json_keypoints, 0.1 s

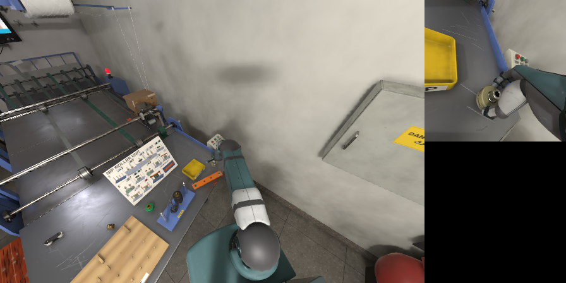R 717 -113 38, -1 0 -100, 98 -19 -1, 48, tips 15 13 124, 24 76 125, 6 76 125. Base. Camera 19 145 993, 68 -24 -69, -33 -94 0
{"arm": {"points": [717.7, -113.6, 158.3, 683.6, -106.8, 38.5, 750.4, -119.9, 38.1], "thumb": [15.2, 13.1, 124.5], "index": [24.0, 76.2, 124.9], "middle": [6.3, 76.1, 125.2]}, "base": [0.0, 0.0, 0.000]}

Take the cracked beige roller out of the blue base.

{"arm": {"points": [716.7, -114.4, 154.2, 690.6, -109.1, 34.2, 743.2, -119.5, 34.2], "thumb": [15.8, 33.3, 121.4], "index": [22.9, 66.0, 123.1], "middle": [6.1, 64.8, 122.3]}, "base": [0.1, 0.0, 0.000]}
